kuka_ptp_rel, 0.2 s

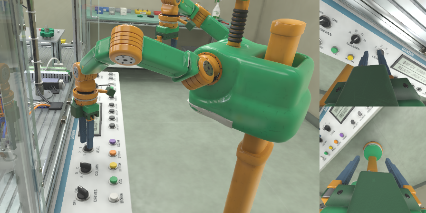R joints 114 0 -72 86 -66 108 -86, 278 30 1016, 0 0 -100, 0 -100 0, 80. L joints -37 123 7 100 113 -55 97, 329 344 821, -1 1 -100, 99 -16 -1, 27. Torso joints 720. Camera -239 828 1314, 49 -75 -44, -81 -58 9

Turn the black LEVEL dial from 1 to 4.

R: PTP_REL {A1 0.06, A2 -0.11, A3 0.02, A4 -0.02, A5 0.03, A6 0.00, A7 0.09}
L: PTP_REL {A1 -5.35, A2 5.93, A3 2.49, A4 -1.77, A5 4.21, A6 3.59, A7 19.59}
